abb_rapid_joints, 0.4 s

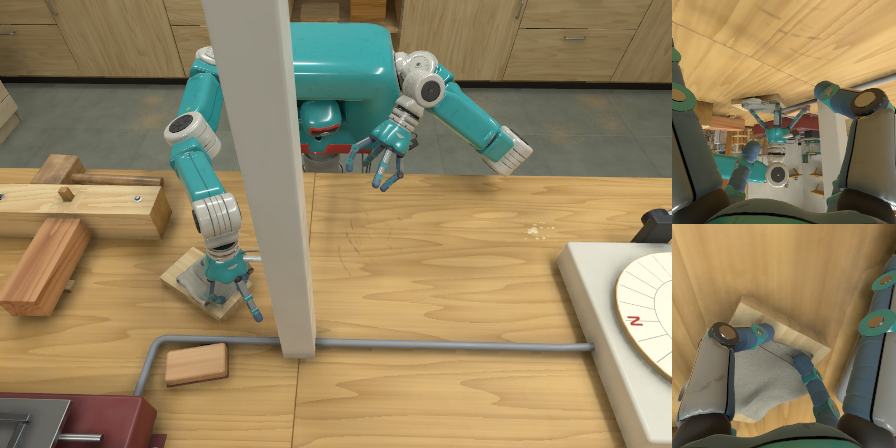R joints 95 20 -53 32 68 -97 72, 657 -147 886, 10 -6 -99, 72 -69 11, 29, tips 0 -21 122, 92 0 112, 0 22 123, -96 0 108. L joints 66 51 -20 131 -102 93 167, 432 131 1004, 46 -50 -73, 19 86 -47, 72, tips 0 43 123, 96 0 108, 0 -42 123, -92 0 112. Torso joints 307. Camera 1118 84 1642, -65 -2 -76, -3 100 0
T_ROB_R: MoveAbsJ [95.3,19.5,-53.1,32.0,67.6,-97.2,72.5], vmax, fine, tool0;
T_ROB_R: g_MoveTo 29.3;
T_ROB_R: Set_thumb [0.0,-20.7,122.4];
T_ROB_R: Set_index [92.3,0.0,111.9];
T_ROB_R: Set_middle [0.0,22.0,123.0];
T_ROB_R: Set_ring [-96.1,0.0,108.4];
T_ROB_L: MoveAbsJ [65.7,51.2,-20.0,130.7,-102.1,92.8,166.9], vmax, fine, tool0;
T_ROB_L: g_MoveTo 71.6;
T_ROB_L: Set_thumb [0.0,42.5,123.2];
T_ROB_L: Set_index [96.2,0.0,108.5];
T_ROB_L: Set_middle [0.0,-42.5,123.0];
T_ROB_L: Set_ring [-92.3,0.0,112.0];
Set_torso [307.1];

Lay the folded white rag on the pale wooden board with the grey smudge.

T_ROB_R: MoveAbsJ [97.9,15.8,-51.5,19.1,69.5,-96.1,66.1], vmax, fine, tool0;
T_ROB_R: g_MoveTo 32.7;
T_ROB_R: Set_thumb [0.0,-23.3,123.7];
T_ROB_R: Set_index [96.2,0.0,108.1];
T_ROB_R: Set_middle [0.0,22.4,123.1];
T_ROB_R: Set_ring [-95.8,0.0,108.8];
T_ROB_L: MoveAbsJ [65.7,51.1,-20.0,130.7,-102.1,92.8,166.9], vmax, fine, tool0;
T_ROB_L: g_MoveTo 72.2;
T_ROB_L: Set_thumb [0.0,42.8,123.2];
T_ROB_L: Set_index [96.0,0.0,108.4];
T_ROB_L: Set_middle [0.0,-42.8,123.0];
T_ROB_L: Set_ring [-95.7,0.0,108.7];
